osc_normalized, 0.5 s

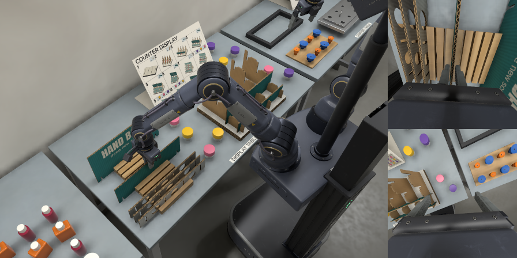R 435 -335 329, 20 -3 -98, -15 -99 0, 110. L 354 566 96, 0 -1 -100, 99 17 0, 13. Base. Camera -310 854 1183, 50 -38 -78, -61 -79 0

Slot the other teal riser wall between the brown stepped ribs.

[0.000, 0.000, 0.000, 0.000, 0.000, 0.000, -1.00, 0.001, 0.001, -0.049, 0.006, -0.003, 0.001, 0.99, 0.000, 0.000, 0.000]
